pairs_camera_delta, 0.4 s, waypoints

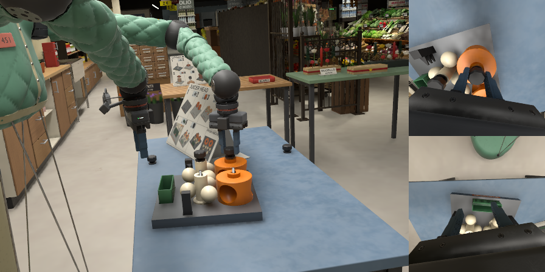R -179 41 1151, 8 96 28, -33 -24 91, 62. L 81 43 1271, 8 96 27, 88 6 -46, 34. Base. Camera 1354, -8 -96 -27

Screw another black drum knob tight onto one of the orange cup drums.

R: position x=+0 y=+0 z=+0 rotation rx=+0.0 ry=+0.8 rz=+0.3 | L: position x=+0 y=+2 z=+1 rotation rx=+3.9 ry=+49.1 rz=+14.0 grip=-34 | base forward=+0 left=+0 turn_left=+0.0
